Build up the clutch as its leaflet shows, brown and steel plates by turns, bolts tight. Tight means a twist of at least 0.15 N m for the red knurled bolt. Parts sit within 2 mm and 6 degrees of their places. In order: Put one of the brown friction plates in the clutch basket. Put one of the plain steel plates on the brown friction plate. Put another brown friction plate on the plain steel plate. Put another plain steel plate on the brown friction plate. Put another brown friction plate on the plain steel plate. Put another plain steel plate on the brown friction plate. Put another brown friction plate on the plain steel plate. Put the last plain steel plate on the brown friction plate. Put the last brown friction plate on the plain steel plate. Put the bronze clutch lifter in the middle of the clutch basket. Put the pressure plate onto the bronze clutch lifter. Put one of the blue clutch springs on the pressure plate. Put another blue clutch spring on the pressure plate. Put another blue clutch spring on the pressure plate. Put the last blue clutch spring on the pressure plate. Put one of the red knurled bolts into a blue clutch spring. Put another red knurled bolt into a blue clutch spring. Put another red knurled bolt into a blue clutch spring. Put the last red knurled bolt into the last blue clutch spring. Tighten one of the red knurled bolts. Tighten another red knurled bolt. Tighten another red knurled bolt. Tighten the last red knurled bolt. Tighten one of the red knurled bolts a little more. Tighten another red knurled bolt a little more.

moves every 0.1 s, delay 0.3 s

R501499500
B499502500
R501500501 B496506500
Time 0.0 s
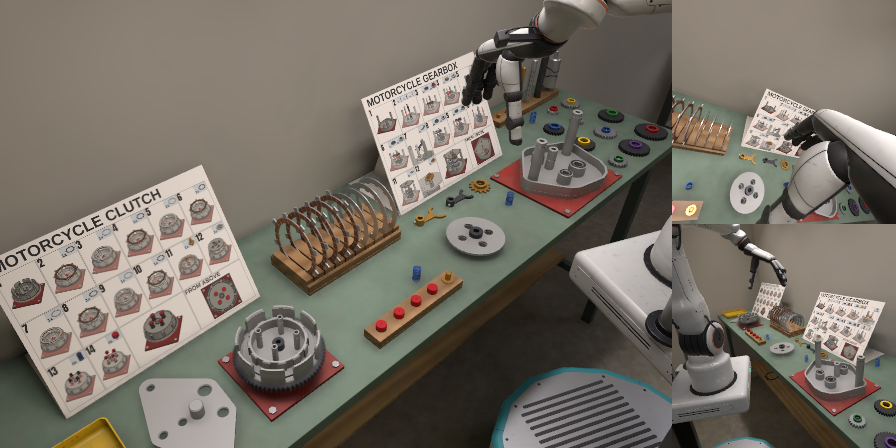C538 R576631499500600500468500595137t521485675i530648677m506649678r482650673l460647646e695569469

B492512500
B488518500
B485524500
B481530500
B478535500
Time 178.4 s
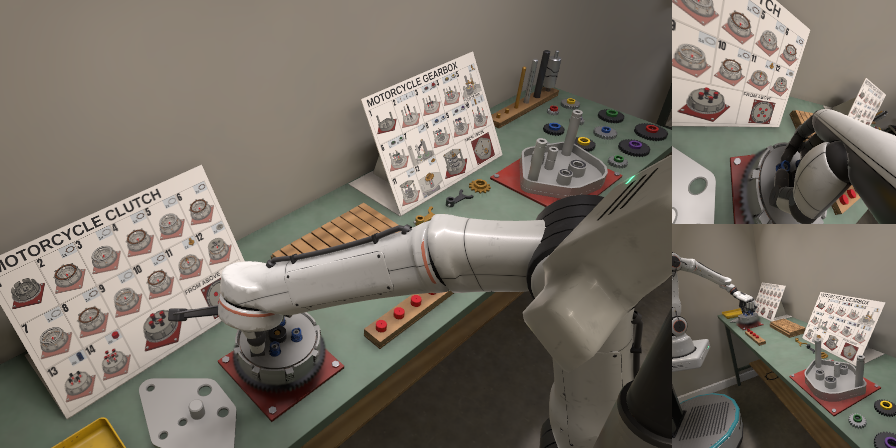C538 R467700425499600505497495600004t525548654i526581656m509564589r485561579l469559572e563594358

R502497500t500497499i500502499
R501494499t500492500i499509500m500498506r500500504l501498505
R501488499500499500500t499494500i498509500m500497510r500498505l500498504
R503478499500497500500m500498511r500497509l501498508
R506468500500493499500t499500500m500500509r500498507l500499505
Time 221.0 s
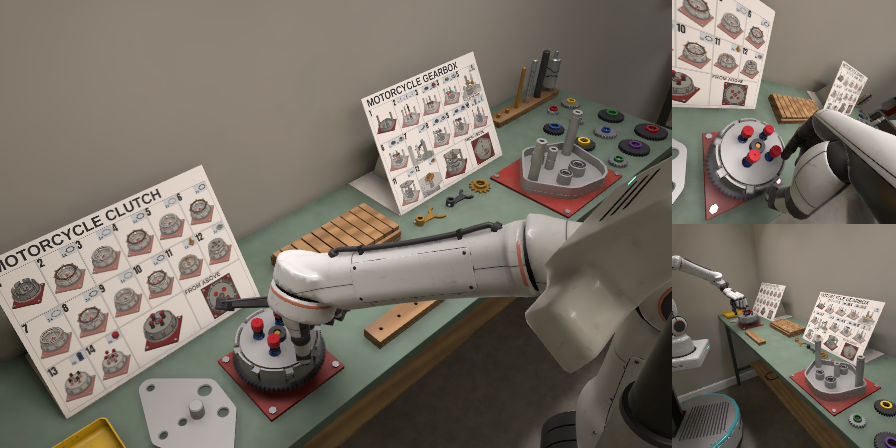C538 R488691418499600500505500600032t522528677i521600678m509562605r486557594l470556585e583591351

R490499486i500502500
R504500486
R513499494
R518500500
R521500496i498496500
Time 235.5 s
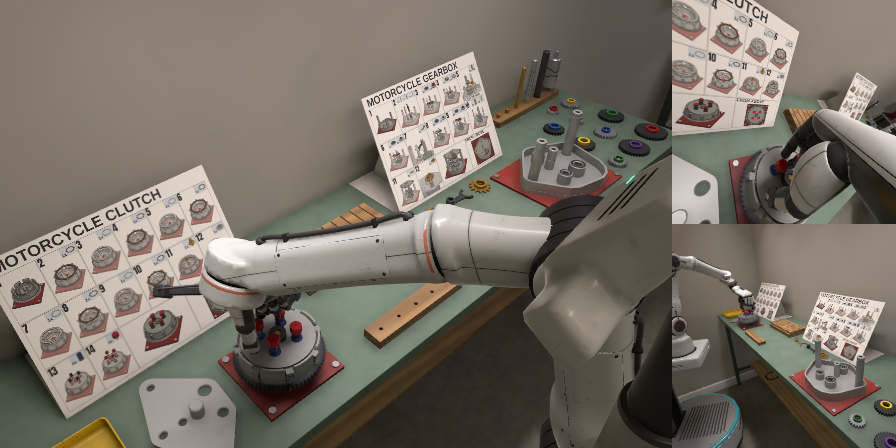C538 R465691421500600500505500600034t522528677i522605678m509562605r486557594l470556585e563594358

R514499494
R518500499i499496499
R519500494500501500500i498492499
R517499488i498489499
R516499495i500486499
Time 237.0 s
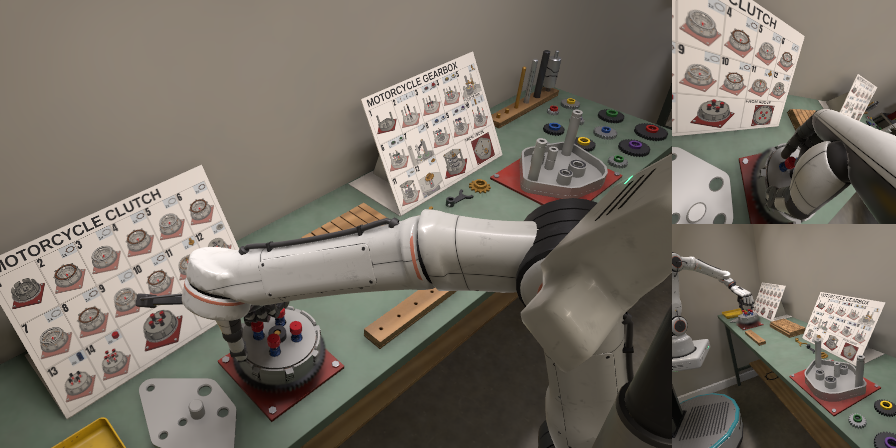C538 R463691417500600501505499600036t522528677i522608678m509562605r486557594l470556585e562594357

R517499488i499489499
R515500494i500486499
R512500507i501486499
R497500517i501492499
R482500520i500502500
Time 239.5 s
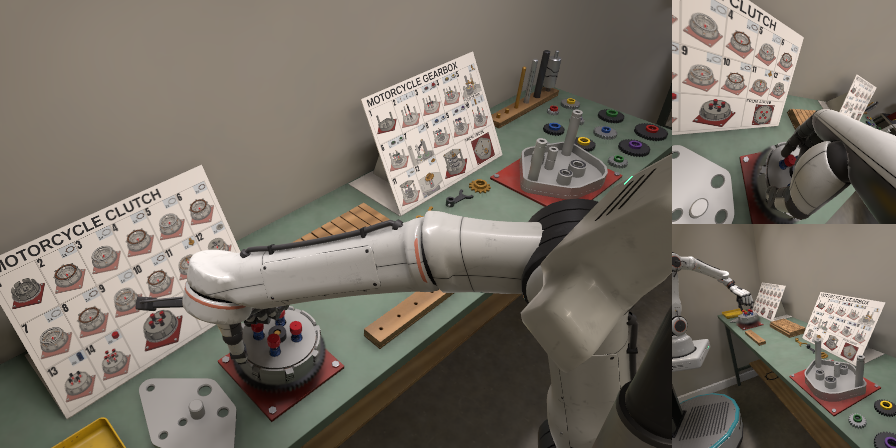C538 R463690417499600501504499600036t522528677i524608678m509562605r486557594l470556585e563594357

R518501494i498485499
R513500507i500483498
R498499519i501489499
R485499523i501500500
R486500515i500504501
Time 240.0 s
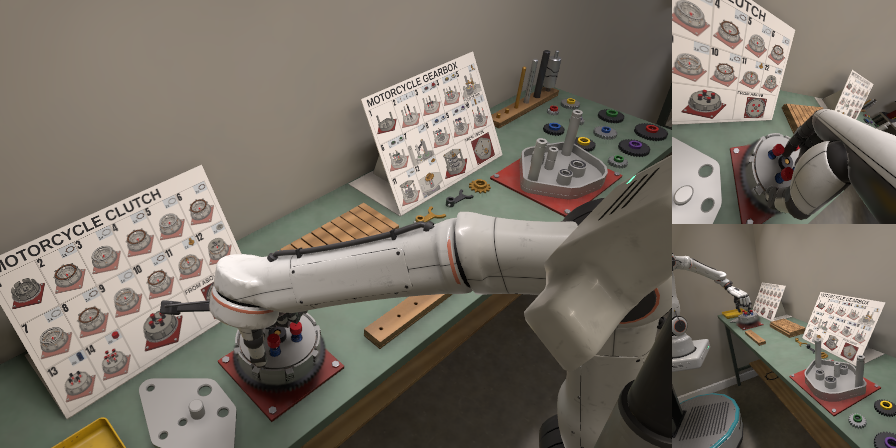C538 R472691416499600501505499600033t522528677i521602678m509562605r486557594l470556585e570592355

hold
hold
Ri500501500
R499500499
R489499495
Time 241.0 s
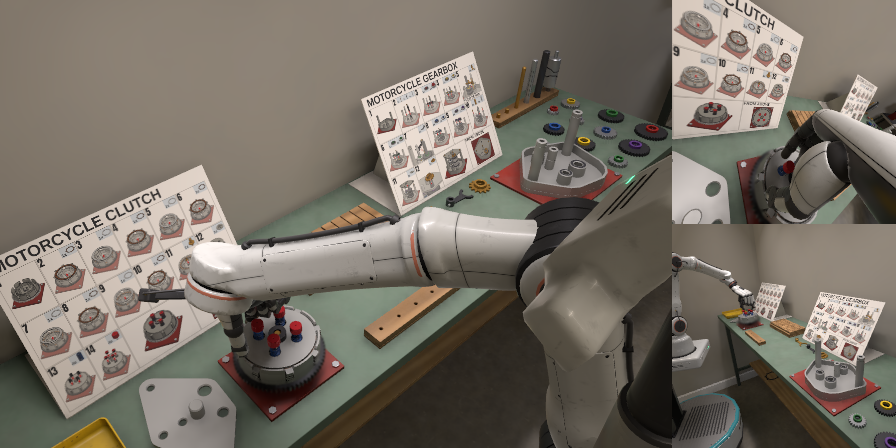C538 R462691419500600501505499600034t522528677i521604678m509562605r486557594l470556585e560594358

R519500495i498495499
R518500488i498491499
R517500494i499487499
R513500506i501485499
R497500517
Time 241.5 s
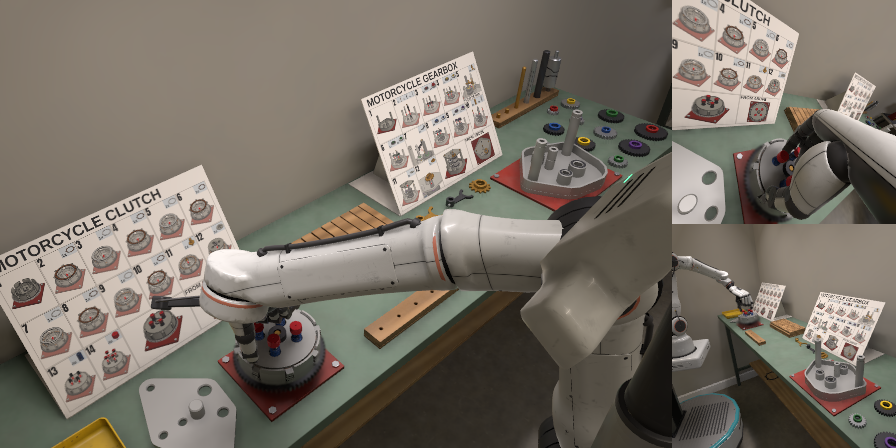C538 R469691416499600501505499600039t522528677i520614679m509562605r486557594l470556585e568593356

R480498519i501501500
R473499508i500504500
R477500494
R491500486
R505499487
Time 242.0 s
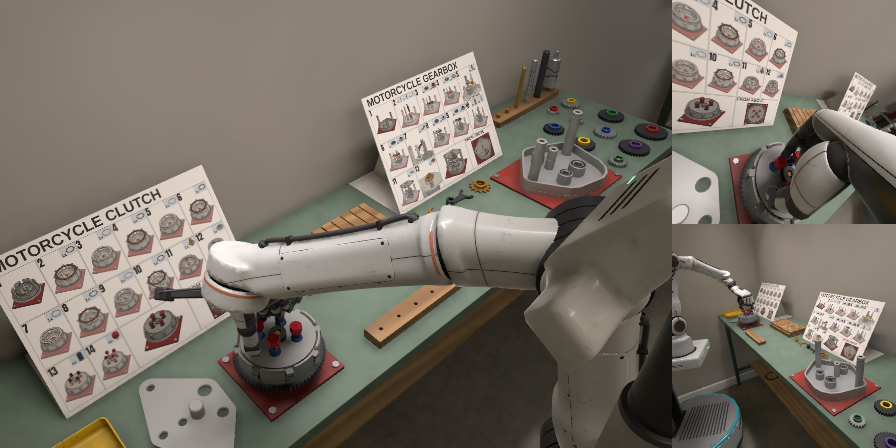C538 R466691421500600500505500600033t522528677i522602678m509562605r486557594l470556585e565593357

R514499494
R516499500
R519500495
R520500488i498493500
R519499493i499487499
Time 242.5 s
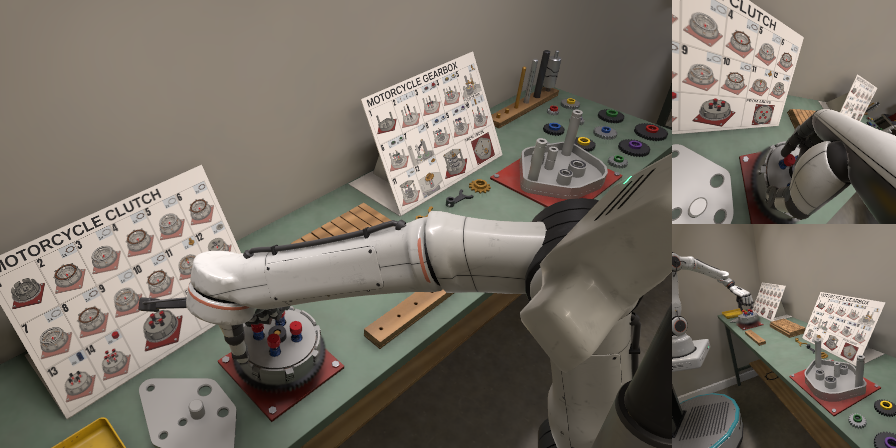C538 R464691417499600501504499600037t522528677i523611678m509562605r486557594l470556585e564593357

R514499506i501483499
R499500517i501488499
R483500520i501500500
R475500508i500504500
R478500494i500504500
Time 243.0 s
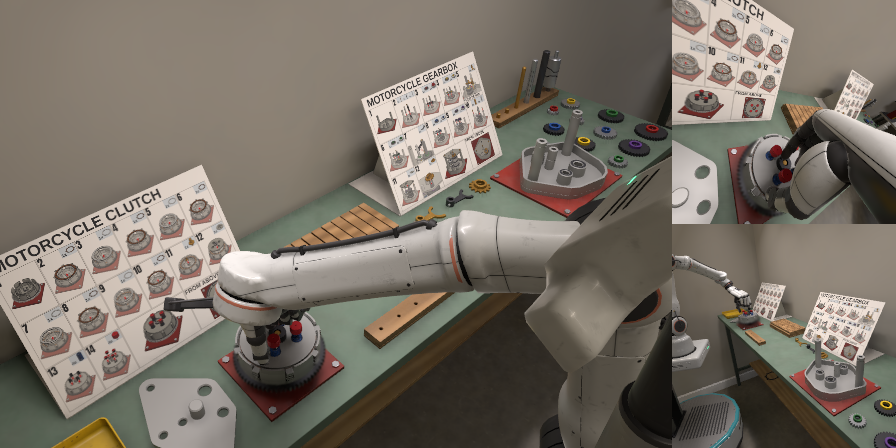C538 R471691419499600501505499600032t522528677i521600678m509562605r486557594l470556585e568592356

R491499487
R504499487
R513499494
R517500500
R519500495i498494500
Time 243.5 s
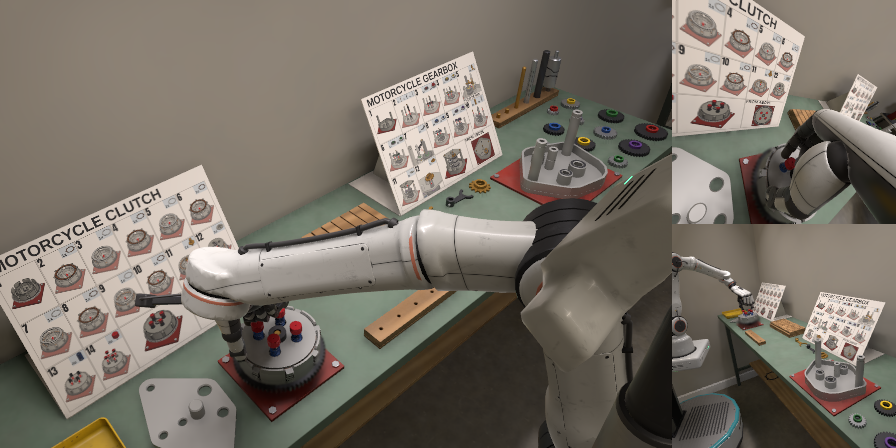C538 R463691417500600501505499600035t522528677i522607678m509562605r486557594l470556585e561594357

R518500487i498491500
R516499494i499487499
R513499507i501485499
R498499518i501490499
R482499520i501500500
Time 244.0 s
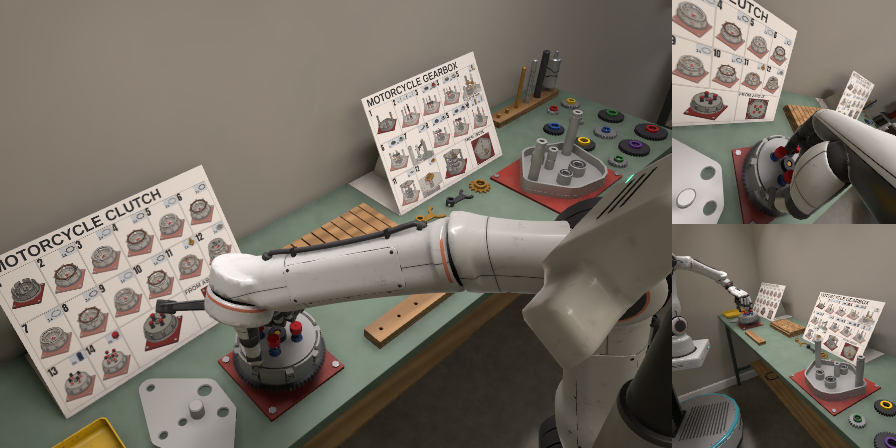C538 R471691415499600501505499600036t522528677i520607679m509562605r486557594l470556585e569592355

R475499508i500504500
R478500494i500505500
R491499486
R505499486i500501500
R514499493
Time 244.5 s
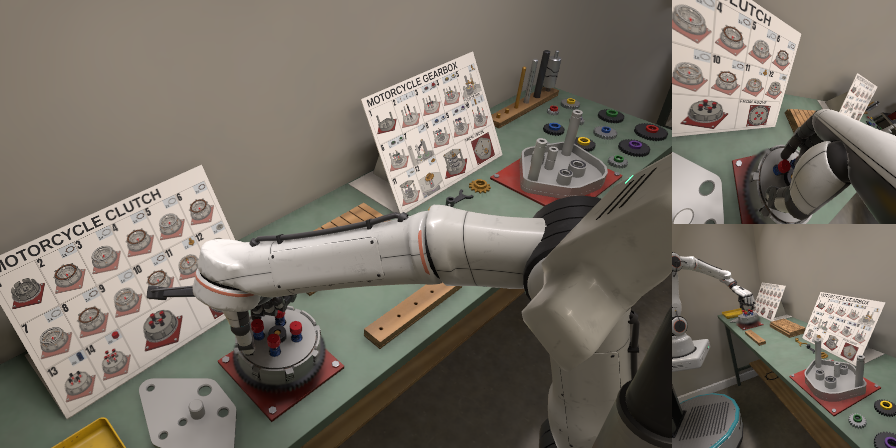C538 R463691420500600500505500600034t522528677i521604678m509562605r486557594l470556585e561594358

R517499499i499497500
R518500495i498493499
R517501488i498490499
R516501494i500487499
R513500507i502485499
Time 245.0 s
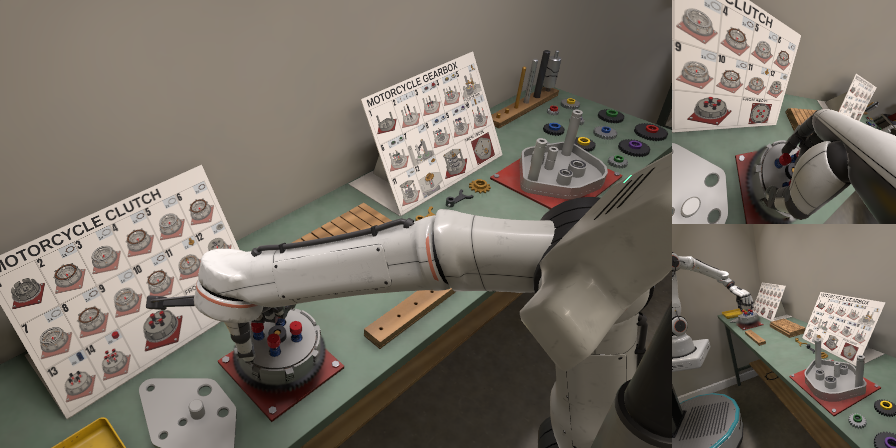C538 R467691417499600501505499600039t522528677i521614679m509562605r486557594l470556585e566593356

R499500517
R483500518i500501500
R473500507i500504500
R475500494i500504500
R489499487
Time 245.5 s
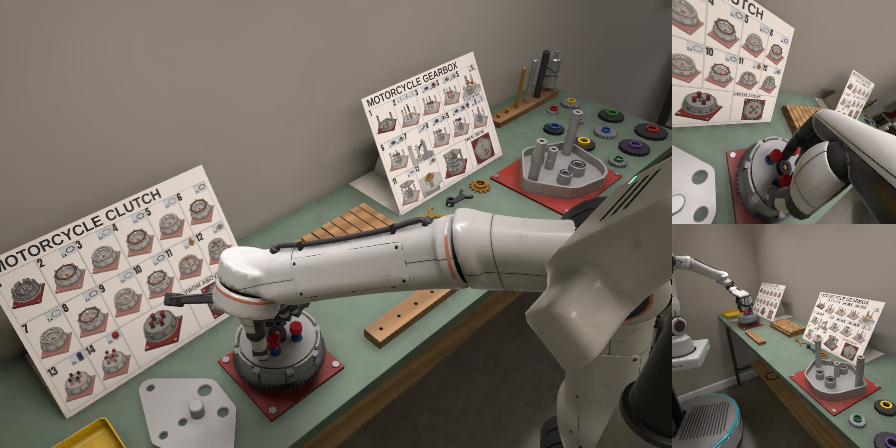C538 R468691421499600500505500600032t522528677i521601678m509562605r486557594l470556585e565593357

R505498486
R514498493
R517500500
R520500496i498496500
R521500489i498492500
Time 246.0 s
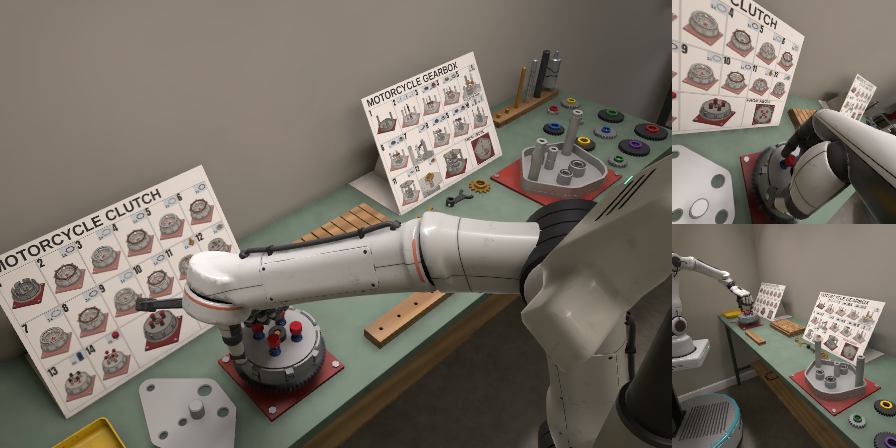C538 R463691417499600501504499600036t522528677i524608678m509562605r486557594l470556585e563594357

R518500495i498486499
R513500507i500483499
R497499518i500489499
R484499521i500500499
R486500514i500504500
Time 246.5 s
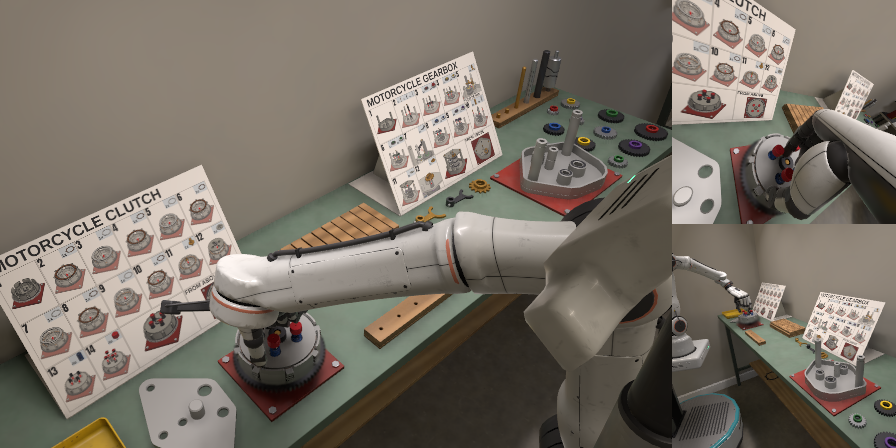C538 R471691417499600501505499600033t522528677i521602678m509562605r486557594l470556585e569592355

R496500505
Ri500503501
hold
R499499498
R490499494
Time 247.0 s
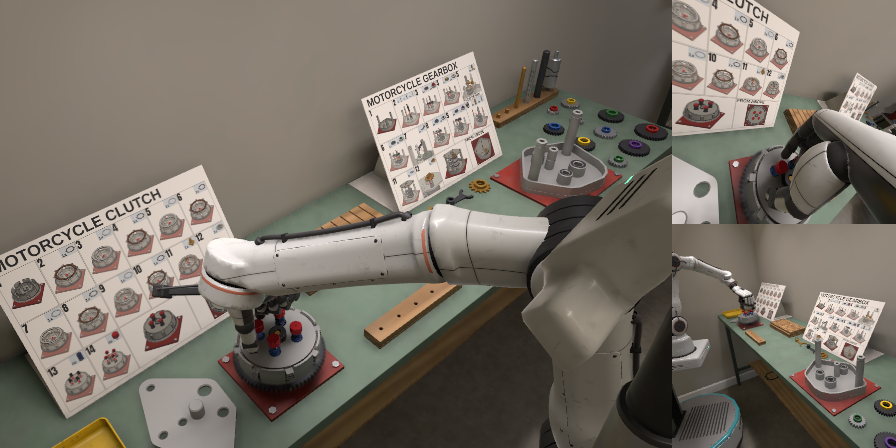C538 R467691423500600500505500600034t522528677i521604678m509562605r486557594l470556585e563594358

R483499489
R491499485
R505499485
R514499494
R516499500i499498499
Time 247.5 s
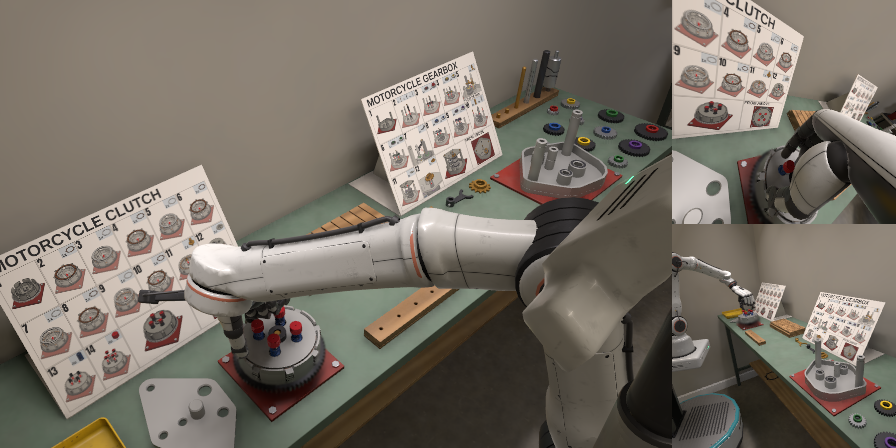C538 R462691419500600501505499600034t522528677i521605678m509562605r486557594l470556585e560594358

R519500495i498495499
R519500488i498491499
R517499494i499486499
R512498507i501484499
R498499517i501489499
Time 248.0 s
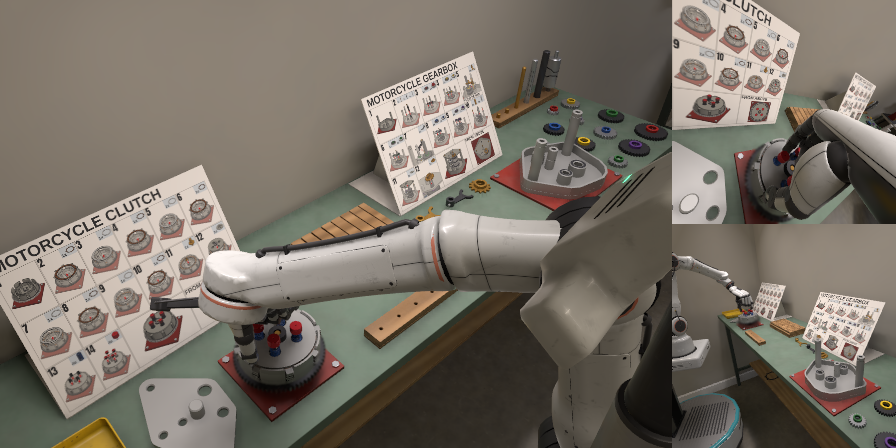C538 R468691416499600501505499600040t522528677i521616679m509562605r486557594l470556585e566593356

R484500518i501500500
R476500507i500504500
R477499494
R491500486i500502500
R505500486
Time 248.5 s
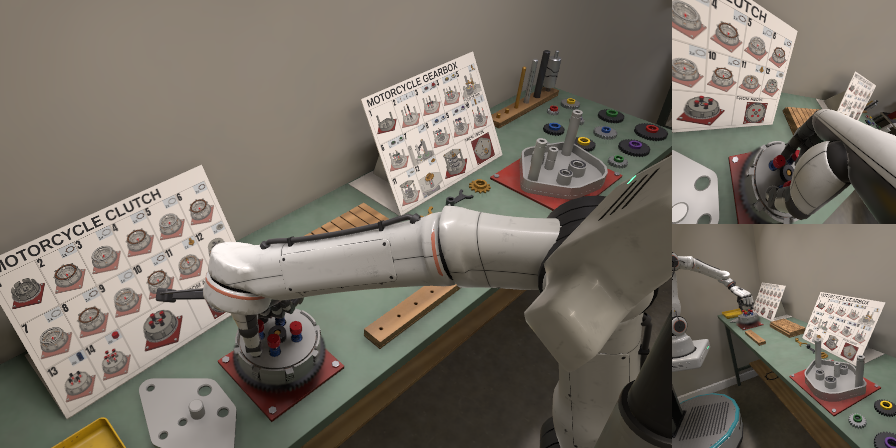C538 R465691421500600500505500600033t522528677i521602678m509562605r486557594l470556585e563594358

R514500494
R518501500
R520500495i498494500
R519499487i498490499
R516499494i499485499
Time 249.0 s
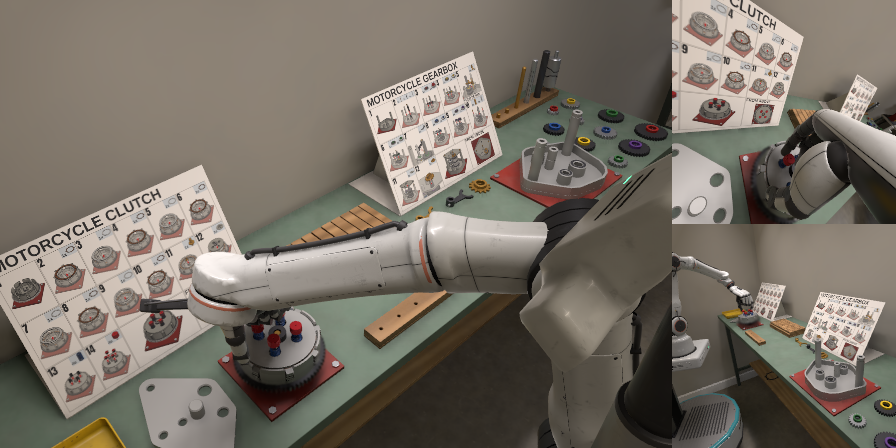C538 R465691417499600501504499600038t522528677i524612679m509562605r486557594l470556585e564593357

R512499507i500482498
R497500518i501489499
R482500520i500501500
R475500507i500505501
R477500493
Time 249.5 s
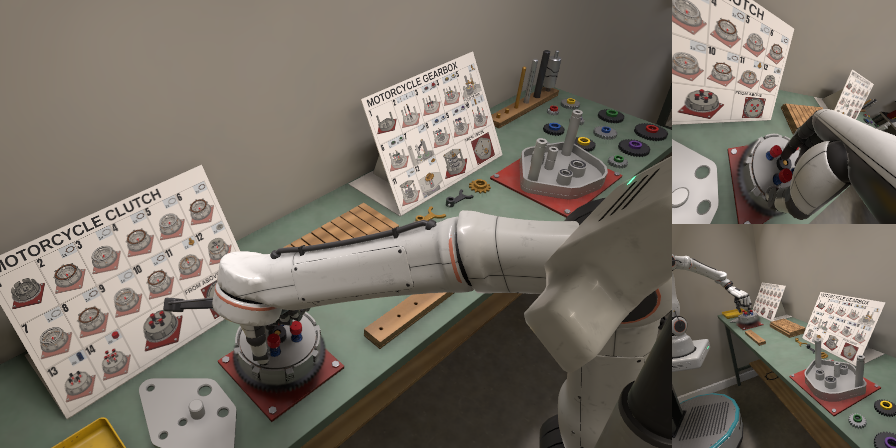C538 R470691419499600501505499600032t522528677i521599677m509562605r486557594l470556585e568592356

R491501486
R506500487i500501500
R514498495
R517498502
R519499497i498496499
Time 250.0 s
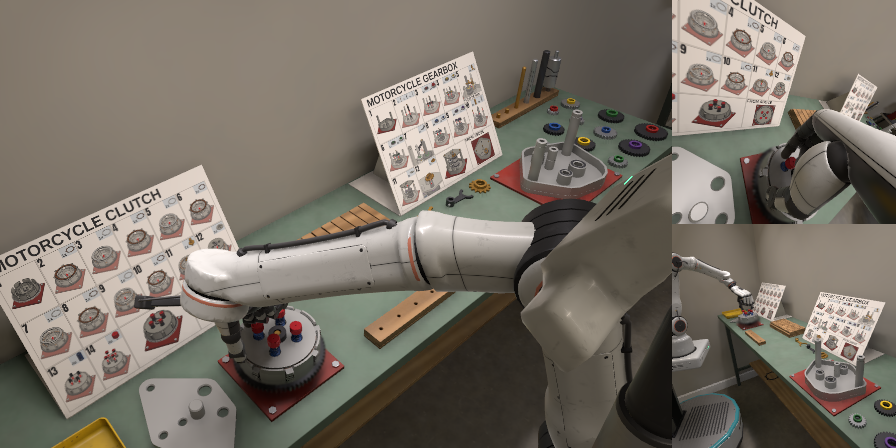C538 R462691417500600501505499600035t522528677i522607679m509562605r486557594l470556585e561594357

R520499489
R520499495i498489499
R516499506i498483498
R499499517i499488498
R482498519i500499500
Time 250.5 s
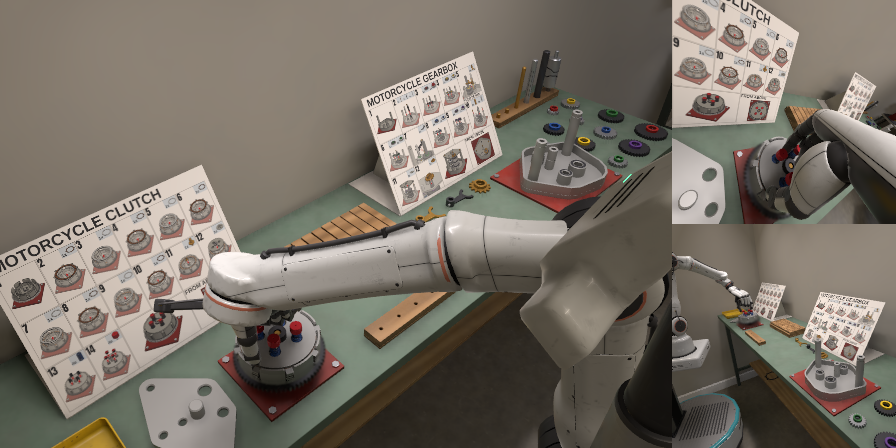C538 R469691416499600501504499600040t522528677i521616679m509562605r486557594l470556585e567593356

R474499507i501503501
R477500492
R491500484i500502500
R505499485
R514499494
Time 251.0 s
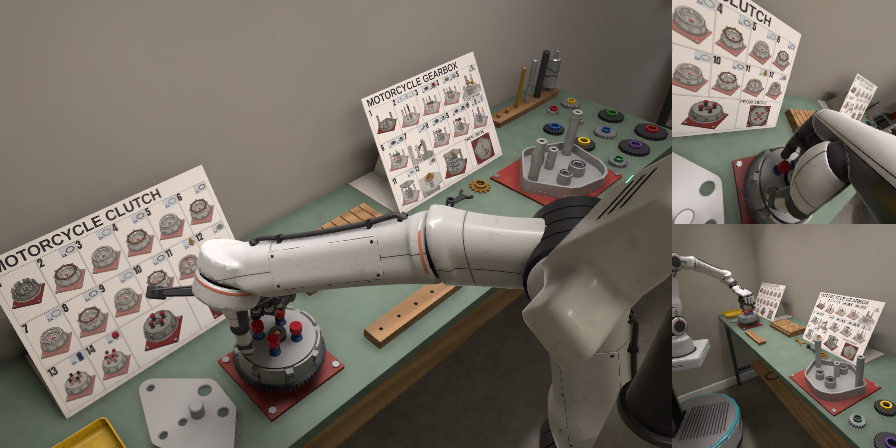C538 R462691420500600500505500600034t522528677i522603678m509562605r486557594l470556585e560594358

R518500501
R521501496i498497500
R523501489i495496500
R524501494i494491499
R520501505i495481498
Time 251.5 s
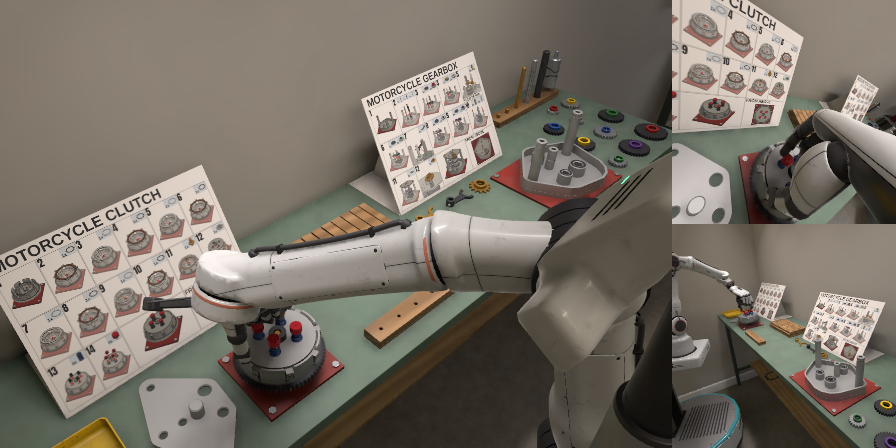C538 R465690417498600501502499600038t522528677i526612679m509562605r486557594l470556585e566593356

R499499515i500486498
R481499518i501499500
R473500508i501503501
R477500495
R491499487
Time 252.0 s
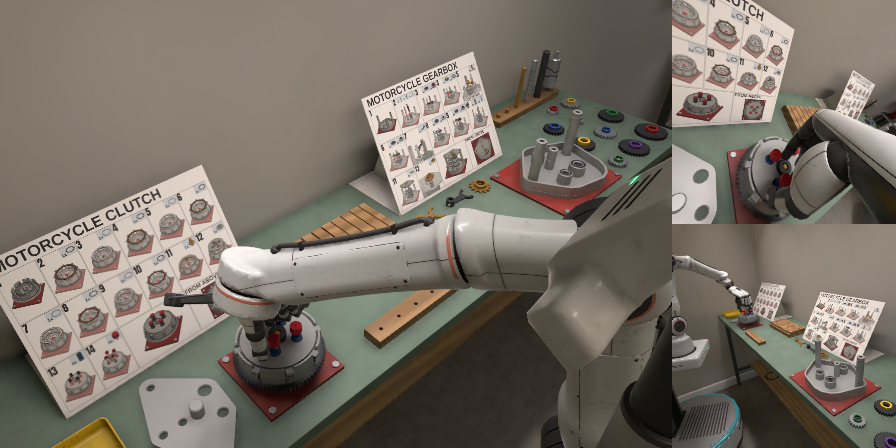C538 R468691420499600500505500600033t522528677i520602677m509562605r486557594l470556585e565593357

R506499486
R514499493
R517500499
R520500495
R523500490i495495499
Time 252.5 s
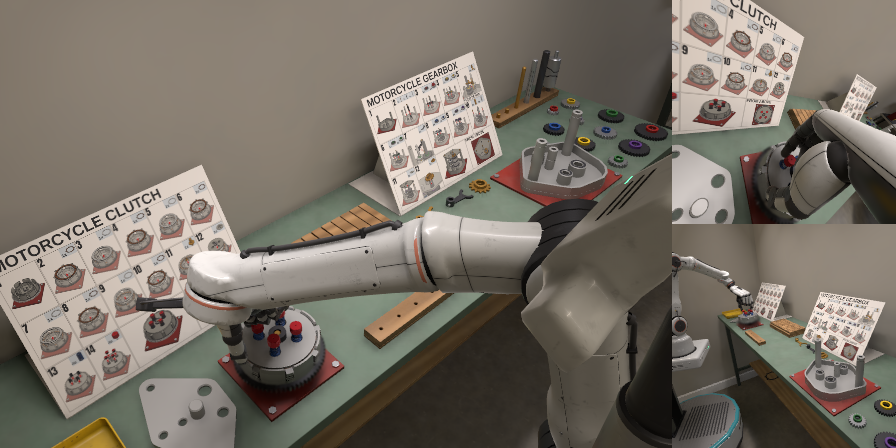C538 R463691416499600501504499600036t522528677i524608679m509562605r486557594l470556585e563594357

R526501497i493492498
R527502509i491486497
R513502517i490480497
R486498519i499492499
R484501513i501501501
